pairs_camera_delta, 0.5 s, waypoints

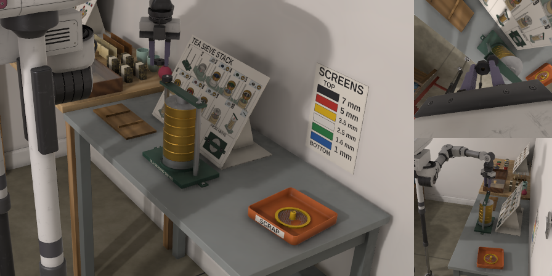R -135 -219 1851, -5 89 46, 100 5 3, 29. Base. Camera 959, 5 -89 -46

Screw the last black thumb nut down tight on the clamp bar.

position x=+81 y=+39 z=-91 rotation rx=+1.6 ry=-31.5 rz=-16.5 grip=-10 | base forward=+0 left=+0 turn_left=+0.0
